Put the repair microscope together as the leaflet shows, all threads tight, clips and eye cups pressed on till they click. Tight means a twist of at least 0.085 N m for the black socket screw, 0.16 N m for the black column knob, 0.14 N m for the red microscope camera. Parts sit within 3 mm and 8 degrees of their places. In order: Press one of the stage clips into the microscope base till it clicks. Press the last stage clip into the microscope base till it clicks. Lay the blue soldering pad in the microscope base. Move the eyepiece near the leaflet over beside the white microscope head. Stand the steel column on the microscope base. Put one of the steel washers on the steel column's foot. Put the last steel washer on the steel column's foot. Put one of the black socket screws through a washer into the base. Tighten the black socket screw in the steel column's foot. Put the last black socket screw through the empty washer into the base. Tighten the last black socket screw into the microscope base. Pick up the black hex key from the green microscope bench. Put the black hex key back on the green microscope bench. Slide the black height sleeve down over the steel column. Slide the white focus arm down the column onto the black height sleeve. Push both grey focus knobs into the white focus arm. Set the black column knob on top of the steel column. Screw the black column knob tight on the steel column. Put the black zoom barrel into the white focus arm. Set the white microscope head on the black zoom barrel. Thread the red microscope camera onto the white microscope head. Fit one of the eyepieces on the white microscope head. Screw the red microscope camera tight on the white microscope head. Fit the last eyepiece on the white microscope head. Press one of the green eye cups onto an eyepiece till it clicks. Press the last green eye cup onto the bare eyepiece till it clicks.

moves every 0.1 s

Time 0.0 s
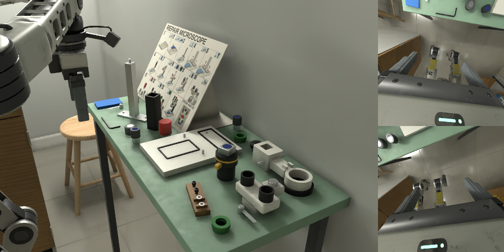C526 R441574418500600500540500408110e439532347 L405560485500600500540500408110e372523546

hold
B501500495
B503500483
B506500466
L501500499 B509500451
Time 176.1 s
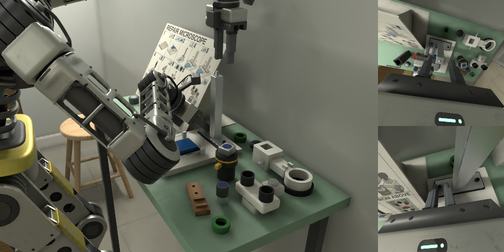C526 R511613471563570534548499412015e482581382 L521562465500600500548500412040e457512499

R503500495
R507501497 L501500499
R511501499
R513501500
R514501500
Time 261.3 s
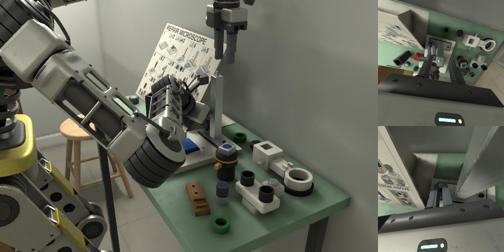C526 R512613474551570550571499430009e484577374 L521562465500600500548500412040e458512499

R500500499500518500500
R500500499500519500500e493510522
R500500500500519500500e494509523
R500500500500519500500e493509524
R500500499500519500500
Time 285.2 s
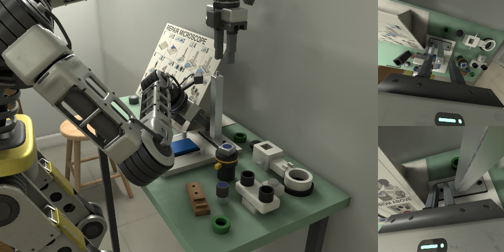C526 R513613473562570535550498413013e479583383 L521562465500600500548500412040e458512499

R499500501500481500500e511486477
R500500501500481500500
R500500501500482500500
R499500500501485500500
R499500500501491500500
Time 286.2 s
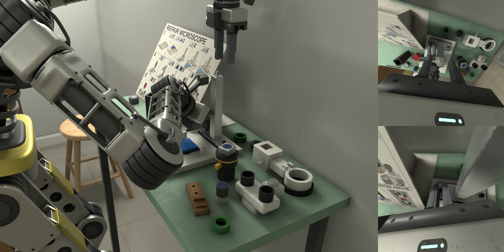C526 R513613474551569550571498430009e483578374 L521562465500600500548500412040e458512499

R500501499500518501500
R500501499500520501500
R500501499500520500500e493510524
R500501499500520500500
R500500499500519501500
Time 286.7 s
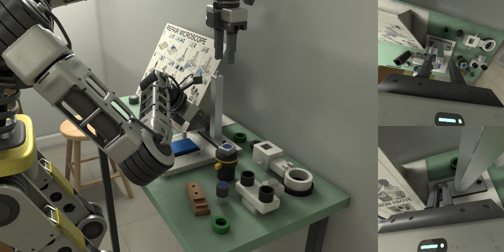C526 R513613473565569531545498411009e479584386 L521562465500600500548500412040e458512499

R500500500500517501500
R500500500500514500500
R500500500500509500500
hold
hold
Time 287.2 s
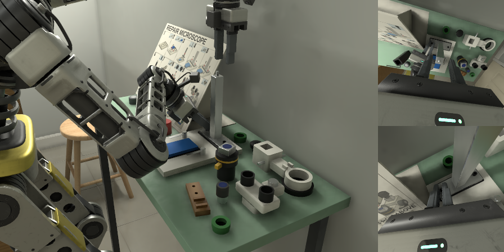C526 R513613473570570514521498402008e476586394 L521562465500600500548500412040e458512499

R500501501501494500514
R500501501501487500505
R500500501500483500500
R500500501500481500500e511490477
R500500501500481500500
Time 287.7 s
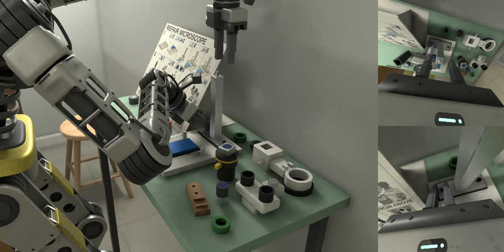C526 R513613473566570528540498408013e479584385 L521562465500600500548500412040e458512499

R499500501500481500500
R499500501500480500500
R499500501500481500500
R499500501500483500500
R500499501500485500500
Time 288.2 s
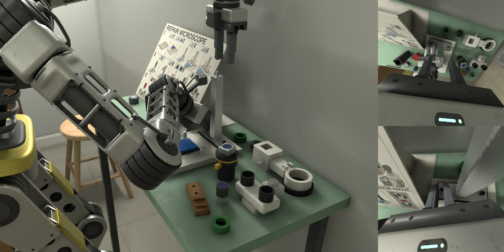C526 R512613474551570551572498430013e483578374 L521562465500600500548500412040e458512499

R500499500500491501500
hold
hold
L497501501500499500478
L492501502500497500500
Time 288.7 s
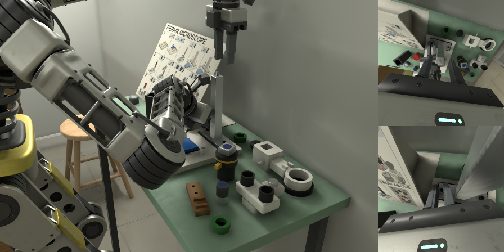C526 R512613474546570555577499436013e484576372 L520562465500600500549500413029e457512500

L485502505500493500500
L477503507500490500500
L470504508500488500500
L467504509500486500500
L467505509500485500500
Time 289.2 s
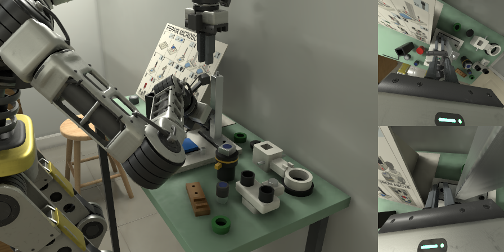C526 R512613474546570554577499436013e484576372 L507564469501600500565500424018e453509516

L468507509500485501500
R499498499 L469509509500485501500
R497494498 L470511509500485501500
R493488496501500500500 L471513510500485501500
R491484496503501501500 L473515510500485500500e487498519
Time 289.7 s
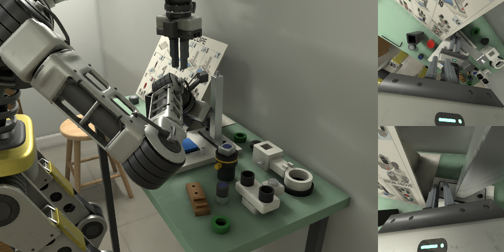C526 R511610473546570555577499436013e484575371 L491569474500600500583500445018e446508530

R489487496507503502500 L473515509500485500500
R488491497510505504500 L473515509500485500500
R487493498512505505500 L474515510500484501500
R488493499513505505500e489506487 L475515510499484501500
R488493499513506505500 L475516510500485500500
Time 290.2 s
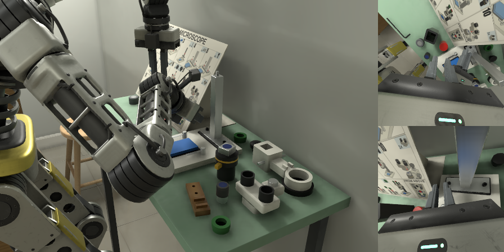C526 R504604471546562563571517432013e479578365 L476578479500600500596500472018e438509539

R488493499513506505500 L475516509500485500500
R488493499513505504500 L475516509500485500500
R488492499513505504500 L475517510500485500500
R488492499513505505500 L475519510500485501500
R488492499513506505500 L475520510500485501500
